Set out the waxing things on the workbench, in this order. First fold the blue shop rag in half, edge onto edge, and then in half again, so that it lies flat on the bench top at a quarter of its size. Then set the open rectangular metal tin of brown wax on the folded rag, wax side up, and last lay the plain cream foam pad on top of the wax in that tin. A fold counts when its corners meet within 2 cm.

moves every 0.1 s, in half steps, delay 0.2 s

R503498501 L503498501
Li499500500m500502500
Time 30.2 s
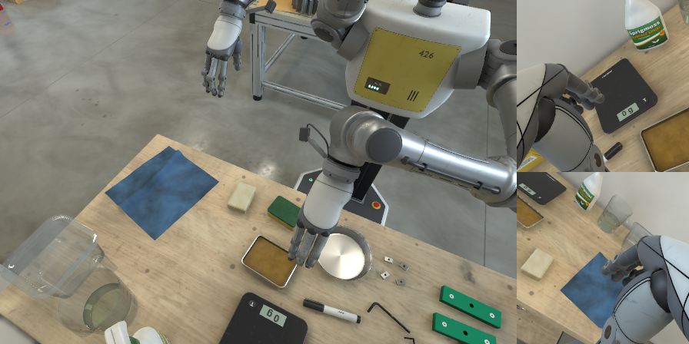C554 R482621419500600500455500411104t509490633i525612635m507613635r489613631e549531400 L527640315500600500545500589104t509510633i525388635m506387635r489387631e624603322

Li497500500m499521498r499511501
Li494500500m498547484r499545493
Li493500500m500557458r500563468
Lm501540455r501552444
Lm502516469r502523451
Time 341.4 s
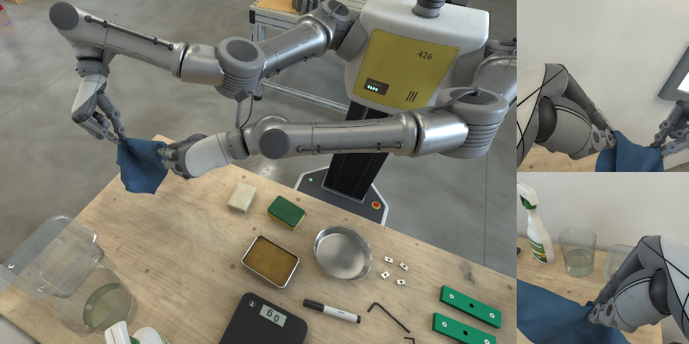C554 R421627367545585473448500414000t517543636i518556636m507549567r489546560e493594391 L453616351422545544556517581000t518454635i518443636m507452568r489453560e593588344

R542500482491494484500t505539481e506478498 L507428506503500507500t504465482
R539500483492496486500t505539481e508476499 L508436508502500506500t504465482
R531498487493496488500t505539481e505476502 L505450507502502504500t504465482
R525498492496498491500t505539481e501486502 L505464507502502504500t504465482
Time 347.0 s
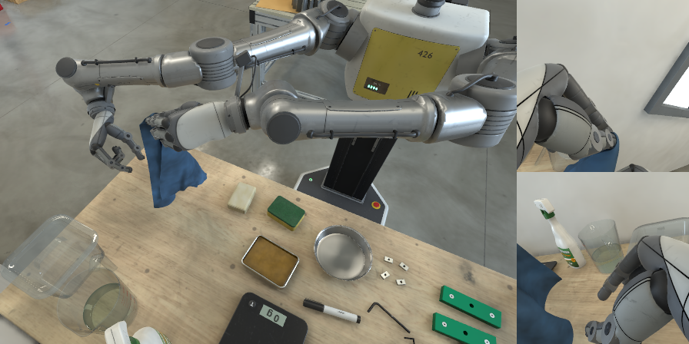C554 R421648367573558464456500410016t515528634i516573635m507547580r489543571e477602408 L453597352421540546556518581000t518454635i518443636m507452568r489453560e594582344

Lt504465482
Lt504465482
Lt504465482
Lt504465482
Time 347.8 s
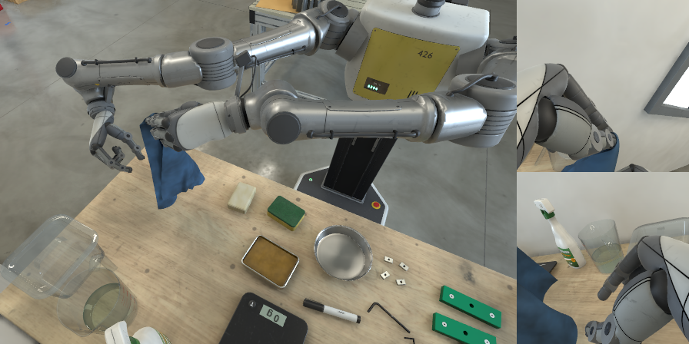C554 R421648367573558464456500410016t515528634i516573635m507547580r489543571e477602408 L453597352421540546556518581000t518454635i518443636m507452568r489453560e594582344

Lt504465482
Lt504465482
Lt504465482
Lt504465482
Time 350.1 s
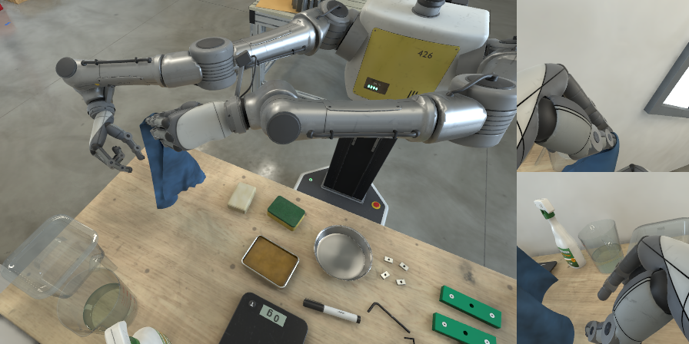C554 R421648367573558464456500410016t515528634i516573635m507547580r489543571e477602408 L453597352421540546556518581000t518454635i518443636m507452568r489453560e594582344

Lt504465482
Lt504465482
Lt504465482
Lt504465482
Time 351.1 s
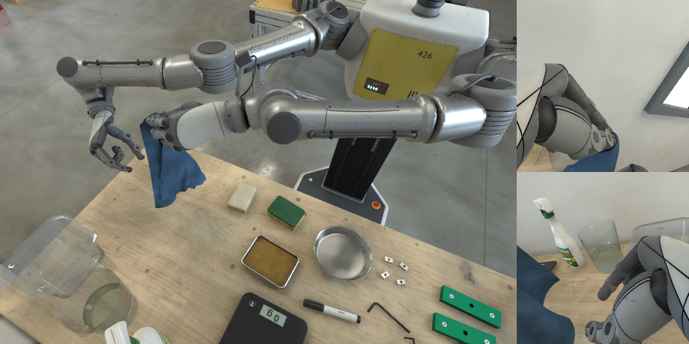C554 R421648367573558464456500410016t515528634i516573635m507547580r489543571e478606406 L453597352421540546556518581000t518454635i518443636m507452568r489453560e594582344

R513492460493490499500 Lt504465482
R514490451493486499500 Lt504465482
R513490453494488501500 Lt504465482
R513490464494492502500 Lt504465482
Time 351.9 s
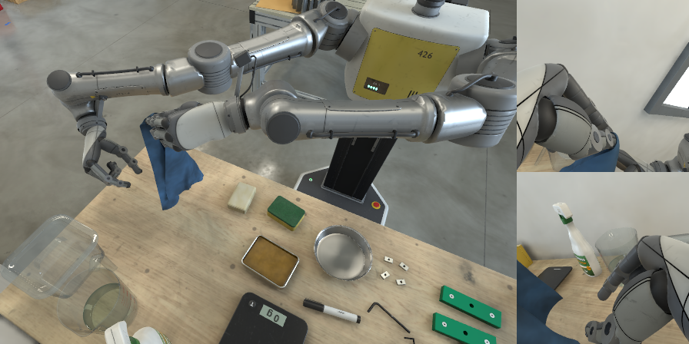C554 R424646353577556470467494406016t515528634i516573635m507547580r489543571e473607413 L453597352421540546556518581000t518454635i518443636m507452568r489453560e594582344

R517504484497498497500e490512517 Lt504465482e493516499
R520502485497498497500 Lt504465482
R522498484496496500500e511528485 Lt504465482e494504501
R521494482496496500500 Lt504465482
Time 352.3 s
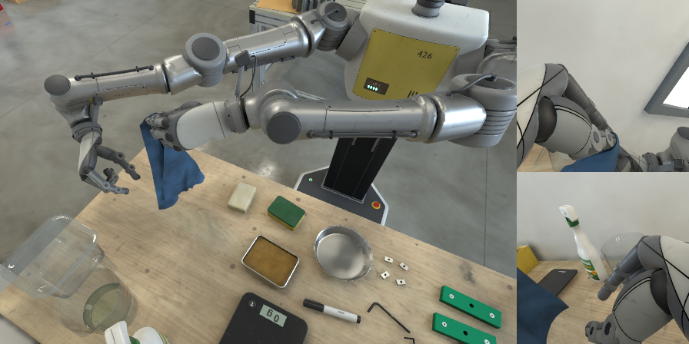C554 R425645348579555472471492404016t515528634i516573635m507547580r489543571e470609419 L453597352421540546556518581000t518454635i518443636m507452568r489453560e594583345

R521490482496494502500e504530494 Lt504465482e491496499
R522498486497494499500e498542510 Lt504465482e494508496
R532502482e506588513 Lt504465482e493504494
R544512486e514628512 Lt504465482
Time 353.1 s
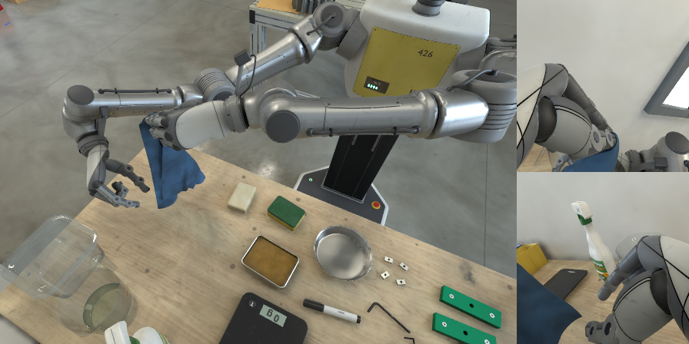C554 R433647340580555475476490403016t515528634i516573635m507547580r489543571e475636418 L453597352421540546556518581000t518454635i518443636m507452568r489453560e594582344

L507498506t504465482
Lt504465482
Lt504465482
Lt504465482
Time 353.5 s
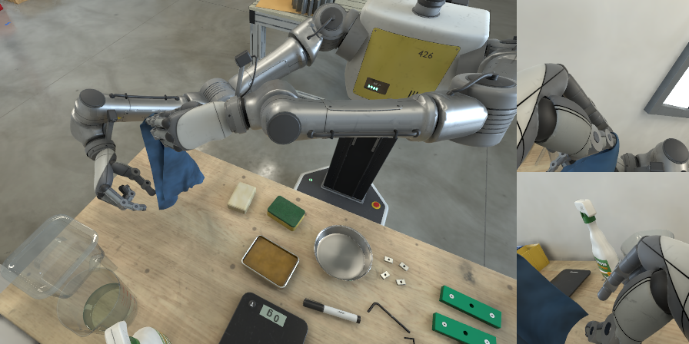C554 R435648340580554474476490403016t515528634i516573635m507547580r489543571e476638418 L453597352421540546556518581000t518454635i518443636m507452568r489453560e594582344

Lt504465482
R508494503 Lt504465482
Lt504465482
Lt504465482
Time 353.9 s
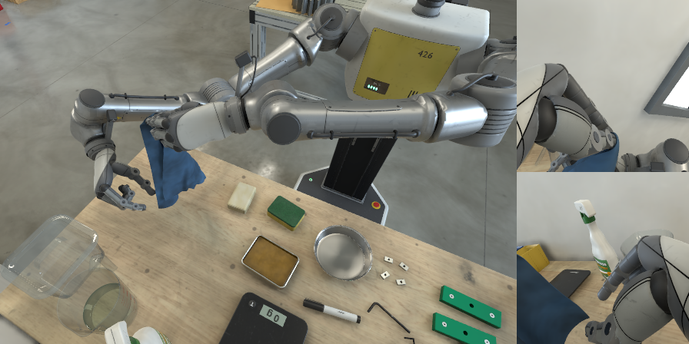C554 R435648340580554474476490403016t515528634i516573635m507547580r489543571e476639418 L453597351421540546556518581000t518454635i518443636m507452568r489453560e594582344

Lt504465482
Lt504465482
R508498503 Lt504465482
R515500500 L507498506t504465482
R524504494 Lt504465482
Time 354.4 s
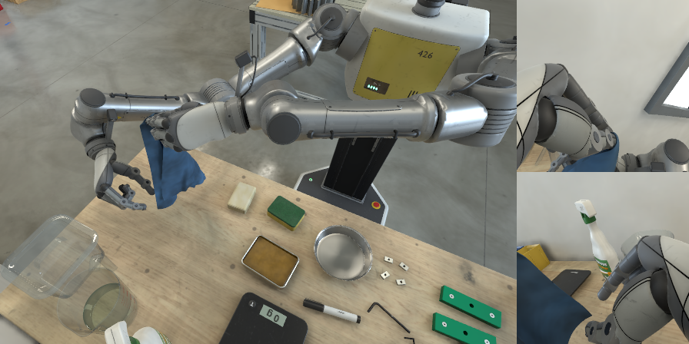C554 R436648340580554474476490403016t515528634i516573635m507547580r489543571e476639418 L453597351421540546556518581000t518454635i518443636m507452568r489453560e594582344

R531504491 Lt504465482
R535506491 Lt504465482
R532506493 Lt504465482
R524504494 L506498504t504465482
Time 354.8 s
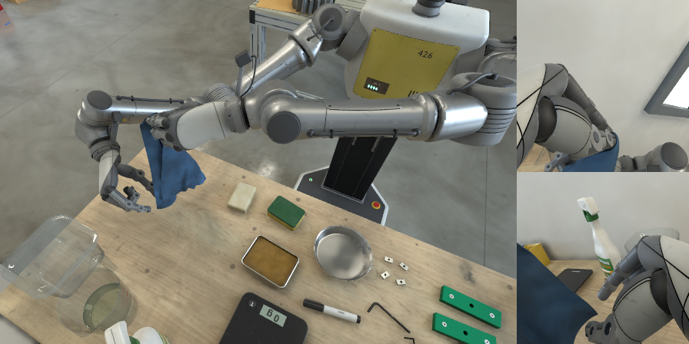C554 R440649339580554474476490404016t515528634i516573635m507547580r489543571e480646418 L453597352421540546556518581000t518454635i518443636m507452568r489453560e594581344

Lt504465482
R506498499 Lt504465482
Rt500501500 Lt504465482
R505496502t501505500i500496500 Lt504465482
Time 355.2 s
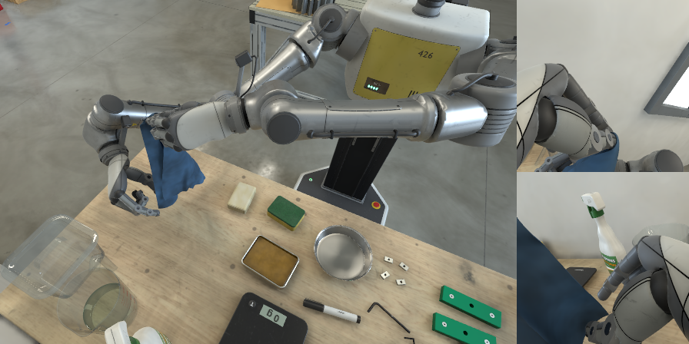C554 R443650337580554474476490403016t515528634i516573635m507547580r489543571e481648417 L453597352421540546556518581000t518454635i518443636m507452568r489453560e594582345

Lt504465482
Ri500496500 Lt504465482
Rt500503500i500496500 Lt504465482
Rt500503500i500496500 Lt504465482
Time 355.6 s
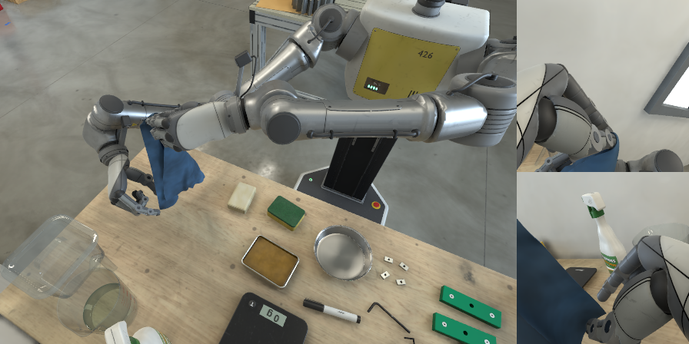C554 R443650337580554474476490403010t516532634i517570635m507547580r489543571e481649417 L453597352421540546556518581000t518454635i518443636m507452568r489453560e594582345

Ri500496500 Lt504465482
Rt500503500i500496500 Lt504465482
Rt500503500i500496500 Lt504465482
Rt501503500i501495500 Lt504465482
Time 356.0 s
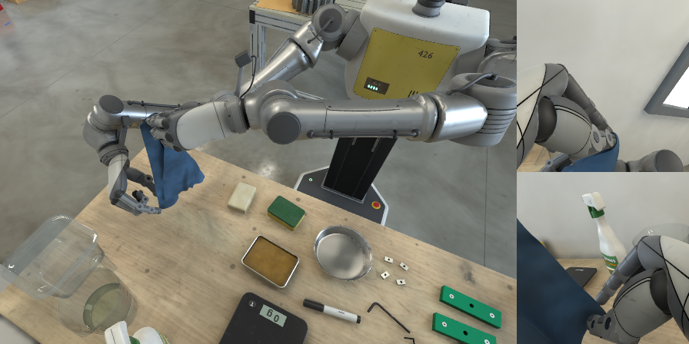C554 R443650337580554474476490403005t516535634i517565635m507547580r489543571e481649417 L453597352421540546556518581000t518454635i518443636m507452568r489453560e594582345

Rt501503500i501495500 Lt504465482
Rt501503500i501495500 Lt504465482
Rt500503500i500495500 Lt504465482
Rt500503501i500495500 Lt504465482
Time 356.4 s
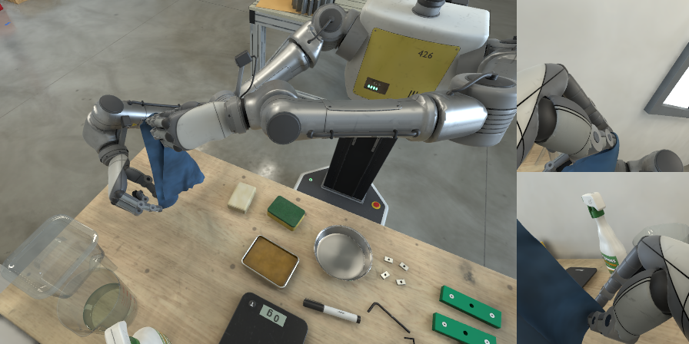C554 R443650337580554474476490403000t517539634i518560636m507547580r489543571e481649417 L453597352421540546556518581000t518454635i518443636m507452568r489453560e594582345

Rt501503501i501494499 Lt504465482
Rt501505500 Lt504465482
Rt501507499 Lt504465482
Rt501508499 Lt504465482
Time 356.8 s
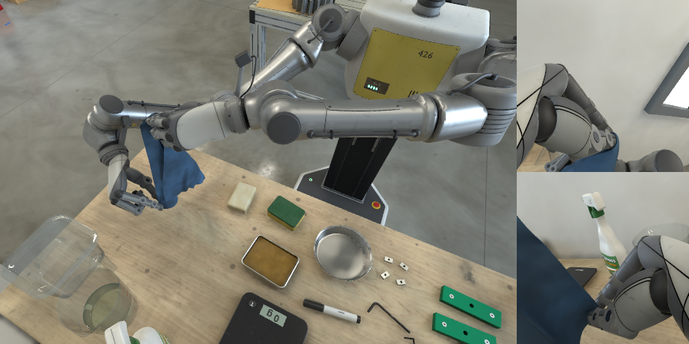C554 R443650337580554474476490403000t517540635i518556636m507547580r489543571e481649417 L453597352421540546556518581000t518454635i518443636m507452568r489453560e594582345

Rt502514496i502488496m500500499r500500499 Lt504465482
Rt503526489i504475489m500500497r500500497 Lt504465482
Rt505537481i507463480m500500496 Lt504465482
Rt505537481r500500497 Lt504465482
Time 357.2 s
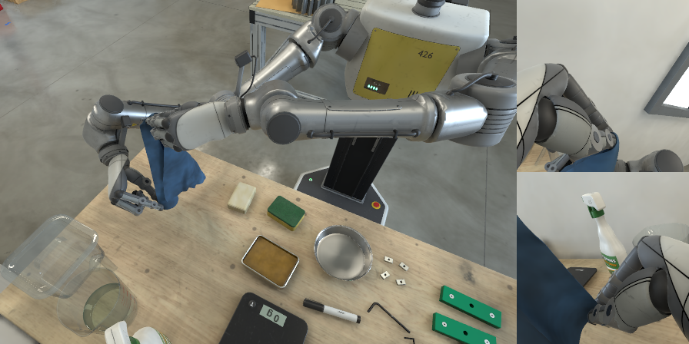C554 R443650337580554474476490403000t517543636i518557636m507547580r489543571e481649417 L453597352421540546556518581000t518454635i518443636m507452568r489453560e594582345

Rt505536481m500500497r500500497 Lt504465482
Rt505536482m500500497r500500497 Lt504465482
Rt505537482m500500497r500500497 Lt504465482
Rt505538482m500500497r500501497 Lt504465482
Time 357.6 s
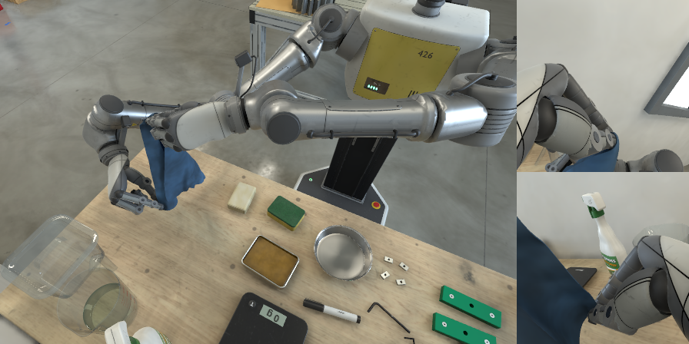C554 R443650337580554474476490403000t517543635i518555636m507547575r489543567e481648417 L453597352421540546556518581000t518454635i518443636m507452568r489453560e594582345

Rt505537482i507467481m500500497r500501497 Lt504465482
Rt505537482m500500497r500501497 Lt504465482
R504498500t505538481m500500497r500501498 Lt504465482
Rt505538481m500501498 Lt504465482
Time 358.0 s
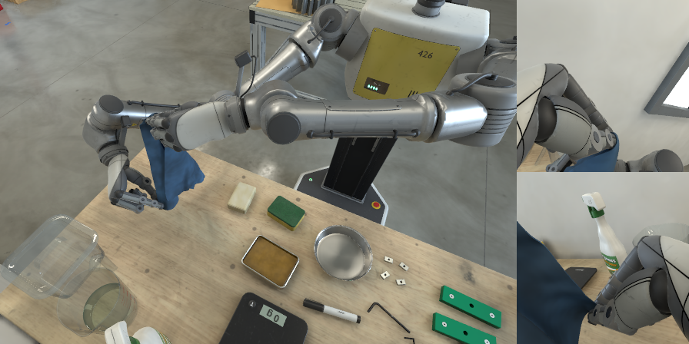C554 R443650337580554474476490403000t517542635i518554635m507547571r489544563e481649417 L453597352421540546556518581000t518454635i518443636m507452568r489453560e594582345

Rt505538481m500501498r500502499 Lt504465482
Rt505538481 Lt504465482
Rt505538481 Lt504465482
Rt505538481 Lt504465482
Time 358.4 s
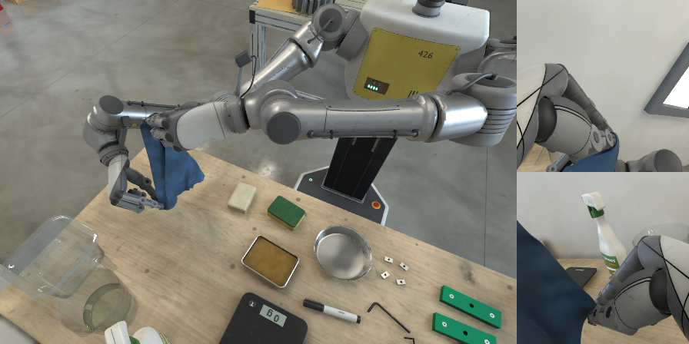C554 R443650337580554474476490403000t517542635i518554635m507548568r489546561e481648417 L453597352421540546556518581000t518454635i518443636m507452568r489453560e594582345

Rt505538481 Lt504465482
Rt505538481 Lt504465482
Rt505538481 Lt504465482
Rt505538481 Lt504465482
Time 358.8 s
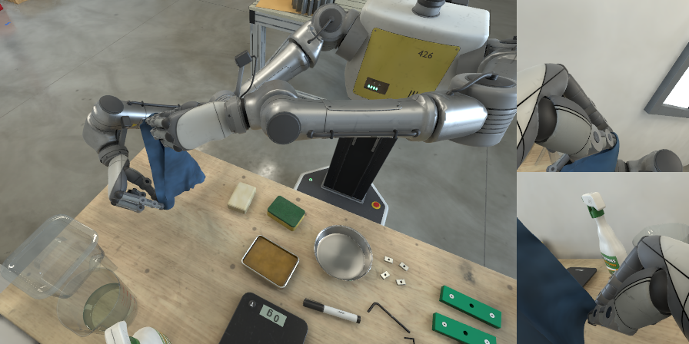C554 R443650337580554474476490403000t517542635i518553635m507548568r489547560e481648417 L453597352421540546556518581000t518454635i518443636m507452568r489453560e594582345

Rt505538481 Lt504465482
Rt505538481 Lt504465482
Rt505538481 Lt504465482
Rt505538481 Lt504465482
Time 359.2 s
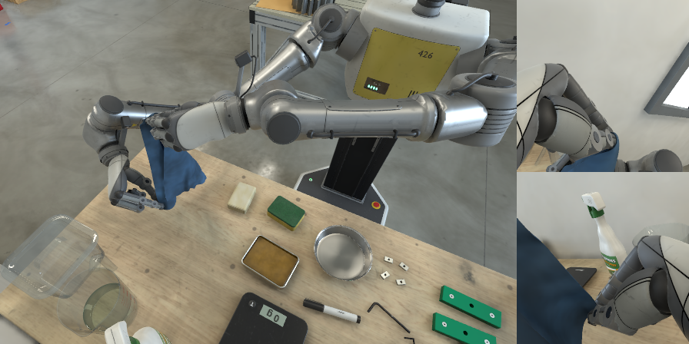C554 R443650337580554474476490403000t517542635i518553635m507548568r489547560e481648417 L453597352421540546556518581000t518454635i518443636m507452568r489453560e594582345

Rt505538481 Lt504465482
Rt505538481 Lt504465482
Rt505538481 Lt504465482
Rt505538481 Lt504465482
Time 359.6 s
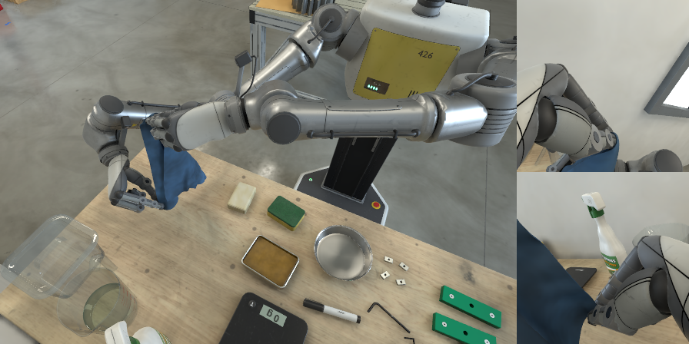C554 R443650337580554474476490403000t517542635i518553635m507548568r489547560e481648417 L453597352421540546556518581000t518454635i518443636m507452568r489453560e594582345

Rt505538481 Lt504465482
Rt505538481 Lt504465482
Rt505538481 Lt504465482
Rt505538481 Lt504465482
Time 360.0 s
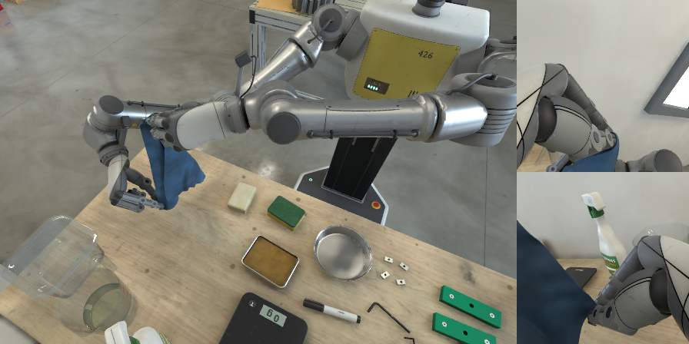C554 R443650337580554474476490403000t517542635i518553635m507548568r489547560e481648417 L453597352421540546556518581000t518454635i518443636m507452568r489453560e594582345

Rt505538481 Lt504465482
Rt505538481 Lt504465482
Rt505538481 Lt504465482
Rt505538481 Lt504465482
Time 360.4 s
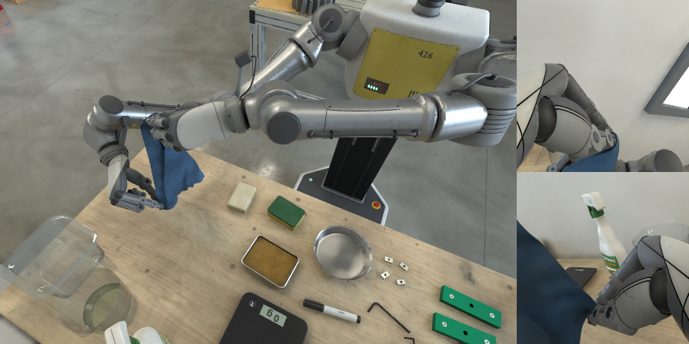C554 R443650337580554474476490403000t517542635i518553635m507548568r489547560e481648417 L453597352421540546556518581000t518454635i518443636m507452568r489453560e594582345

Rt505538481 Lt504465482
Rt505538481 Lt504465482
Rt505538481 Lt504465482
Rt505538481 Lt504465482
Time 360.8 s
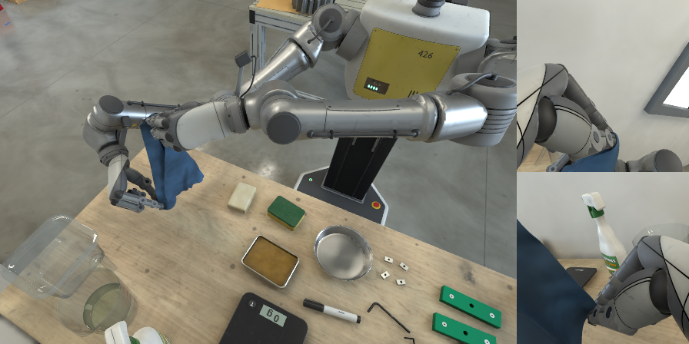C554 R443650337580554474476490403000t517542635i518553635m507548568r489547560e481648417 L453597352421540546556518581000t518454635i518443636m507452568r489453560e594582345

Rt505538481 Lt504465482
R499492507501500502500t505538481 L508502503t504465482
R486484519501502506500t505538481 L511510504503500501500t504465482
R472472532503506512500t505538481 L511520504t504465482
R459462542504508515500t505538481 L513528505503500503500t504465482
R450454550504510520500t505538481 L515532504505500502500t504465482
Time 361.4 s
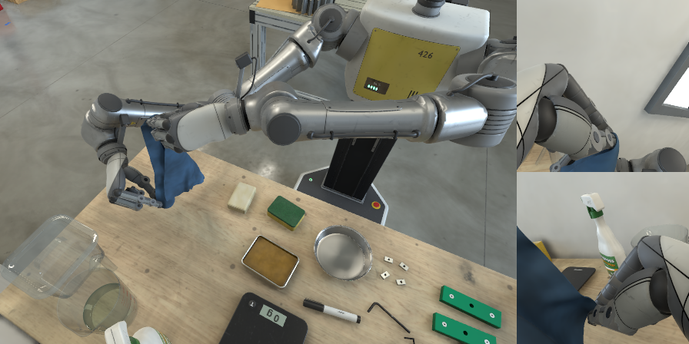C554 R441649339578556474475489404000t517542635i518554635m507548568r489547560e479647419 L454599351421539547556517581000t518454635i518443636m507452568r489453560e594582344

R446452556505512522500t505538481 L517536504505500502500t504465482
R444450557507512521500t505538481 L516540506505500502500t504465482
R442448558508510523500t505538481 L513542505507500501500t504465482
R446446556506512524500t505538481 L514544507507500501500t504465482
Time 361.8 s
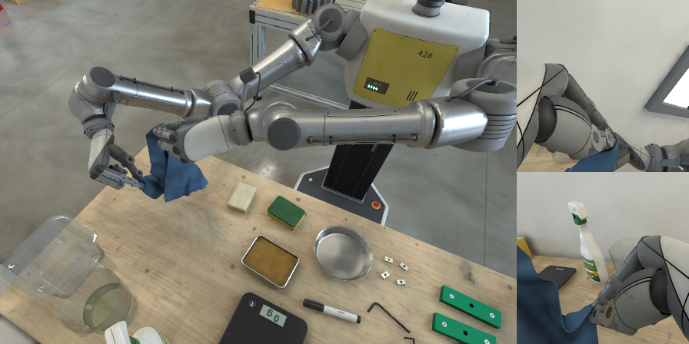C554 R429640349567568470469489405000t517542635i518554635m507548568r489547560e473641425 L455606351420536548556515581000t518454635i518443636m507452568r489453560e596585342

R452440555507514525500t505538481 L514548507506500504500t504465482
R468430553508514529500t505538481 L512554508506500504500t504465482
R492420543509514531500t505538481 L509562507509500505500t504465482
R515414530508516529500t505538481 L508570509511500504500t504465482
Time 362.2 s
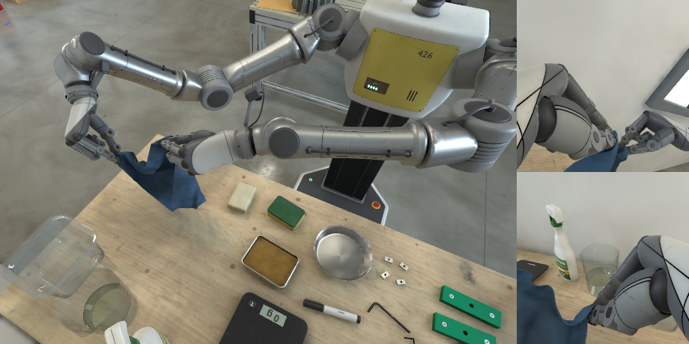C554 R416629361551580468463488408000t517542635i518554635m507548568r489547560e468634432 L456616352420532550556512582000t518454635i518443636m507452568r489453560e597598338

R537412519507516527500t505538481e486492539 L507574510511502504500t504465482
R553414508507514527500t505538481e481486552 L503572512509502505500t504465482
R564418503507512525500t505538481e480474550 L501566513509500505500t504465482
R565424498505510522500t505538481e486470528 L499560513508500503500t504465482
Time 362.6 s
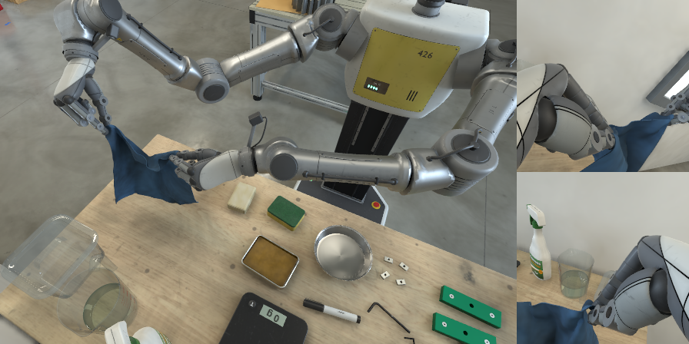C554 R419612366529591469455484412000t517542635i518554635m507548568r489547560e465632440 L457630353419527553556508582000t518454635i518443636m507452568r489453560e598615338

R558434497503508518500t505538481e487464521 L499550509505500502500t504465482
R547450497504506514500t505538481e489466520 L499540509505500502500t504465482
R532464499501504508500t505538481e492474512 L501526506t504465482
R520478500500502504500t505538481 L502516506t504465482
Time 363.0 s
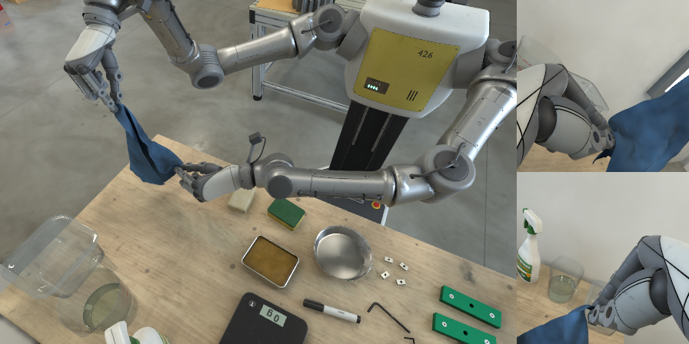C554 R430598366511595471451480415000t517542635i518554635m507548568r489547560e462626446 L456642355419522554557506582000t518454635i518442636m507452568r489453560e597626341

R511488500t505538481 L503506503501498502500t504465482
R506494499500500500500t505538481 Lt504465482
Rt505538481 L505498502500500500500t504465482
Rt505538481 Lt504465482
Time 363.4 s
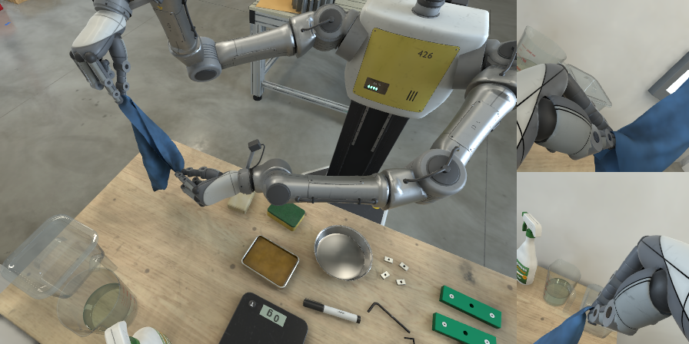C554 R433594366508596472451479416000t517542635i518553635m507548568r489547560e462624447 L455646356419521554556505583000t518454635i518442636m507452568r489453560e596629342

R503498503t505538481 Lt504465482
Rt505538481 Lt504465482
Rt505538481 Lt504465482
Rt505538481 L503498503t504465482
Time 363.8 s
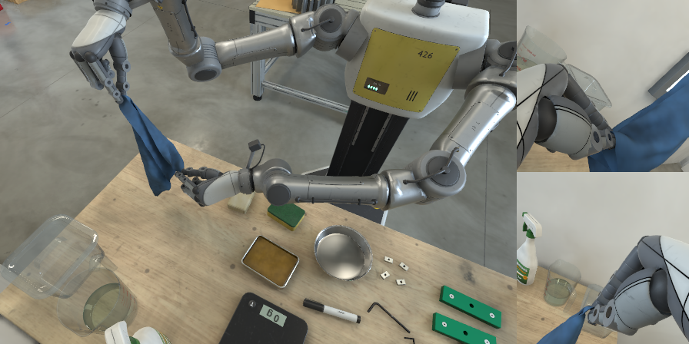C554 R433594366508596472451479416000t517542635i518553635m507548568r489547560e462624446 L456646356419521554556505583000t518454635i518442636m507452568r489453560e596629342

Rt505538481 L503498501t504465482
Rt505538481 Lt504465482
Rt505538481 Lt504465482
Rt505538481 Lt504465482
